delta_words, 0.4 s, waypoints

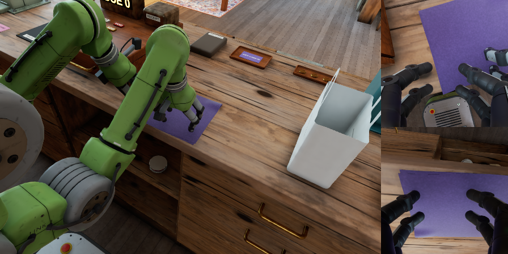R 2 478 505, 11 96 26, -92 0 40, 66, tips 18 -42 147, 18 39 147, -18 40 147, -18 -40 147. L -123 446 562, 31 90 29, 69 0 -72, 36, tips 18 27 147, 18 -25 147, -18 -25 146, -18 25 146. Camera 1414, 5 71 70, 100 -7 0

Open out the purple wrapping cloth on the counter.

R right 11 up 2 near 15 tipaway 4 ccw 2 tipright 2 close 18t500511500i500492500m500491500r500509500 L right 8 down 19 away 1 tipaway 0 open 2t500500500i500498500m500498500r500502500
